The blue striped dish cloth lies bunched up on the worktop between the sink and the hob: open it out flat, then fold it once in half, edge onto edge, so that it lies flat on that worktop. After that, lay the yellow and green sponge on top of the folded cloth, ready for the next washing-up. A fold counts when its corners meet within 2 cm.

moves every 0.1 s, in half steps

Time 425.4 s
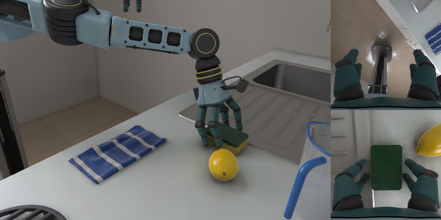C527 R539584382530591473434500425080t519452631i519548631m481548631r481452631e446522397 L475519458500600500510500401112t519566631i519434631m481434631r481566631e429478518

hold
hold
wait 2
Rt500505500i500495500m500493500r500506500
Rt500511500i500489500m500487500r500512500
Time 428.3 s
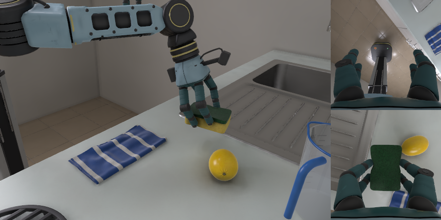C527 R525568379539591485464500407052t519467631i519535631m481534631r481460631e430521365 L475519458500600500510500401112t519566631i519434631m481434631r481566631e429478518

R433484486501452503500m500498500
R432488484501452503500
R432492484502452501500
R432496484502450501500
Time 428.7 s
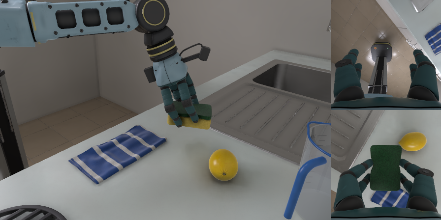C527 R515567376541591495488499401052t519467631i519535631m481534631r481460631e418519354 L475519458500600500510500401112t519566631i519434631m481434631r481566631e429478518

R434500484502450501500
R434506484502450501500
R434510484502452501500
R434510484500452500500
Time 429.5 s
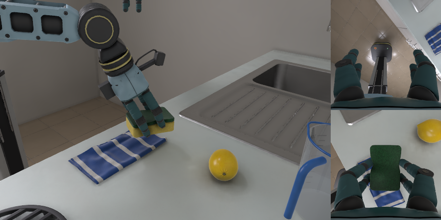C527 R493570371537591517543499410052t519467631i519535631m481534632r481460631e397511344 L475519458500600500510500401112t519566631i519434631m481434631r481566631e429478518

R436512485502452501500
R434516484502452501500
R442528487500456500500
R454544490500466500500
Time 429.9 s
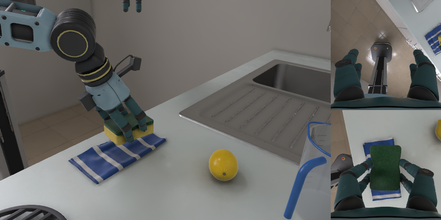C527 R481573368530591528569500428052t519467631i519535631m481534632r481460631e390507343 L475519458500600500510500401112t519566631i519434631m481434631r481566631e429478518

R471554493499478502500
R485554497
R493542500
R497524501
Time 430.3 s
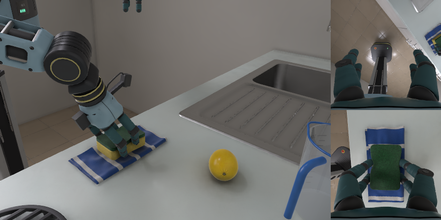C527 R477581367527591531576500434052t519467631i519535631m481534632r481460631e390508343 L475519458500600500510500401112t519566631i519434631m481434631r481566631e429478518

hold
hold
hold
hold
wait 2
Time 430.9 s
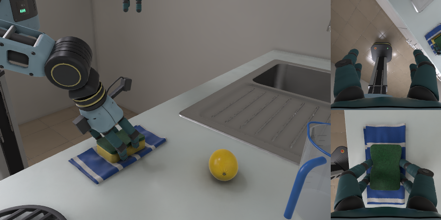C527 R477583367526591531576500434052t519467631i519535631m481534632r481460631e390508343 L475519458500600500510500401112t519566631i519434631m481434631r481566631e429478518

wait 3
Rt499500500i500500499m500499500r500501500
Rt500494500i500506500m500505500r500497500
Rt500487500i500512500m500512500r500492500
Rt500486500i500512500m500513499r500491500
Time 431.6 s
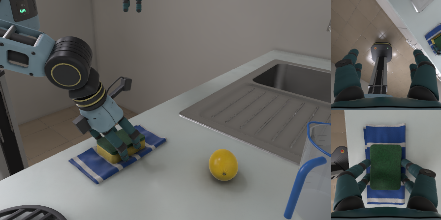C527 R477583367526591531576500434068t519458631i519542631m481541632r481456631e390508343 L475519458500600500510500401112t519566631i519434631m481434631r481566631e429478518

Ri500510500m500511499
Ri500505500
Rm500503500
Rm500501500
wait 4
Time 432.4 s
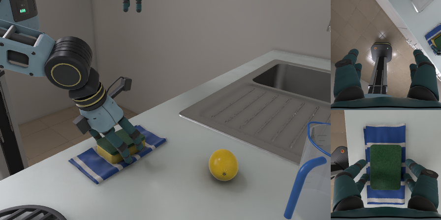C527 R477583367526591531576500434082t518451631i519549631m481549631r481451631e390508343 L475519458500600500510500401112t519566631i519434631m481434631r481566631e429478518

R499488502
R499468502
R498444503
R495422504
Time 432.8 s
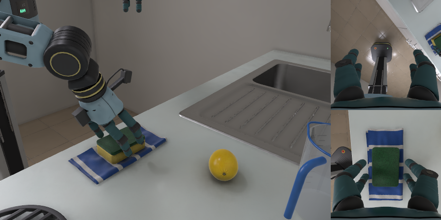C527 R478578367527591530575500434082t518451631i519549631m481549631r481451631e389507343 L475519458500600500510500401112t519566631i519434631m481434631r481566631e429478518

R488408507
R481400514e473486497
R474398521
R469402525
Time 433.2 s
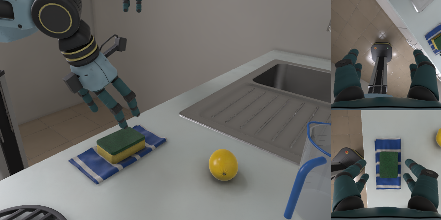C527 R475561369527591530575499434082t518451631i519549631m481549631r481451631e385504342 L475519458500600500510500401112t519566631i519434631m481434631r481566631e429478518

R469416525
R474434521
R481456514
hold
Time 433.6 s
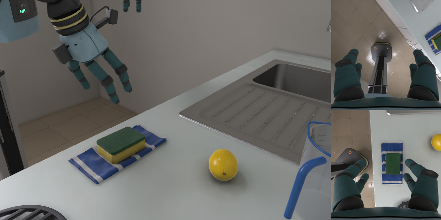C527 R471551372527592530575499434082t518451631i519549631m481549631r481451631e381501342 L475519458500600500510500401112t519566631i519434631m481434631r481566631e429478518

R495490504
hold
R498498503
hold
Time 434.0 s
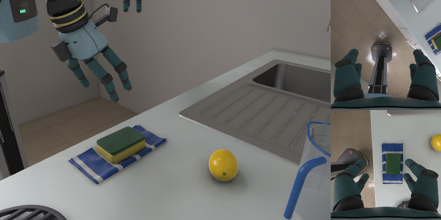C527 R471550373527591530576500434082t518451631i519549631m481549631r481451631e380501342 L475519458500600500510500401112t519566631i519434631m481434631r481566631e429478518

hold
hold
hold
hold
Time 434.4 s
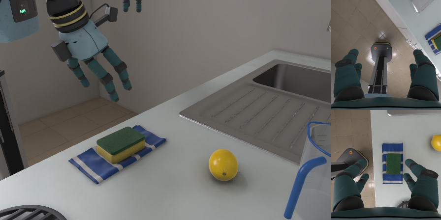C527 R471550373526591530576500434082t518451631i519549631m481549631r481451631e380501342 L475519458500600500510500401112t519566631i519434631m481434631r481566631e429478518

done
